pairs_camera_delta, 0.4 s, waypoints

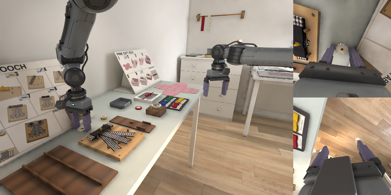R 356 -23 839, 1 94 34, 98 -7 16, 94. L -262 118 651, 1 94 34, -92 -13 38, 49. Base. Camera 344, -1 -94 -34

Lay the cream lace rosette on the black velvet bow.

L: position x=-1 y=+0 z=+0 rotation rx=+0.1 ry=+0.2 rz=+0.0 grip=-8 | base forward=+0 left=+0 turn_left=+0.0
